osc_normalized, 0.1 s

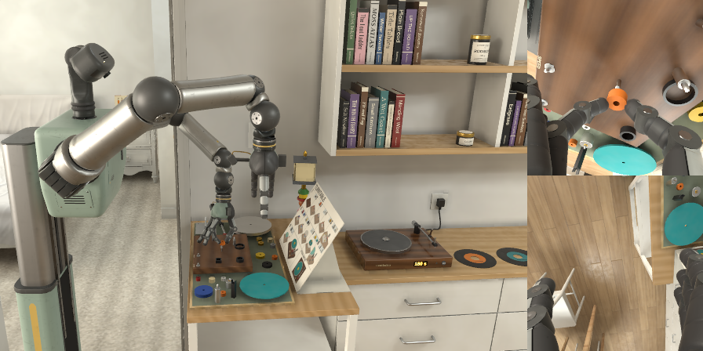R 571 -198 453, 0 0 -100, 0 100 0, 126, tips 0 -75 145, 23 74 147, 0 74 147, -23 74 147. L 438 319 91, -2 -25 -97, 88 45 -13, 16, tips 0 19 145, 23 -86 142, 0 -15 146, -23 -82 143. Base. Camera 519 -1476 954, 4 95 -32, 100 -3 2

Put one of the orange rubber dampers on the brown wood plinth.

[0.000, 0.000, 0.000, 0.000, 0.000, 0.000, -1.00, 0.000, 0.000, 0.000, 0.000, 0.000, 0.000, 0.000, 0.000, 0.000, 0.000, 0.000, 0.000, 0.002, -0.001, -0.004, 0.000, 0.000, 0.000, 0.97, 0.000, 0.000, 0.000, 0.000, 0.000, 0.000, 0.000, 0.000, 0.000, 0.000, 0.000, 0.000, 0.000, 0.000, 0.000]
